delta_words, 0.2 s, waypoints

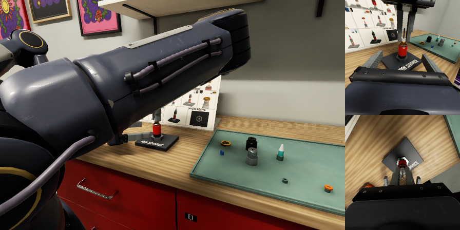R -63 187 605, 0 100 0, 48 0 -88, 15. L -114 224 584, 92 9 39, 39 0 -92, 110. Base. Camera 288, -1 29 96, 100 3 0

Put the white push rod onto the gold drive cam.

R right 0 open 14 L right 0 tipaway 0 B500500500
